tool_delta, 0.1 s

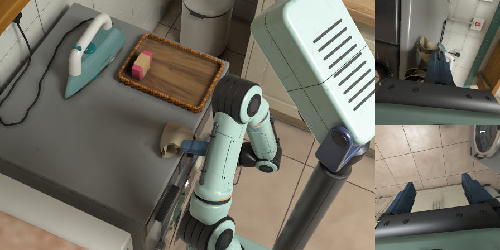R 511 1089 656, 0 100 0, -91 0 41, 94. L 68 1286 713, -94 22 24, -21 -97 6, 3. Camera 1354, 5 85 52, 100 -5 0

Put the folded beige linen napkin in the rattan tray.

R500500500 L477539498510499501497
